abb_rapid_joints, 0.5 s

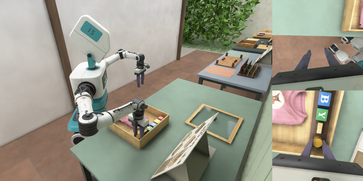R joints 103 75 -108 119 91 -85 -2, 377 -345 43, 0 0 -100, 72 -69 0, 38. L joints 103 52 -91 110 101 -96 24, 425 231 136, 0 0 -100, -56 -83 1, 60. Torso joints 290. Base. Camera 352 -1090 801, 2 88 -48, 100 -4 -3
T_ROB_R: MoveAbsJ [103.5,75.0,-107.6,119.2,90.7,-84.6,-2.5], vmax, fine, tool0;
T_ROB_R: g_MoveTo 38.3;
T_ROB_L: MoveAbsJ [103.1,52.2,-91.2,109.6,101.0,-95.8,23.9], vmax, fine, tool0;
T_ROB_L: g_MoveTo 59.8;
Set_torso [289.6];
Set_base [0.0,0.0,0.0];

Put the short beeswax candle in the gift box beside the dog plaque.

T_ROB_R: MoveAbsJ [102.7,74.9,-107.7,119.1,90.2,-83.9,-2.4], vmax, fine, tool0;
T_ROB_R: g_MoveTo 31.5;
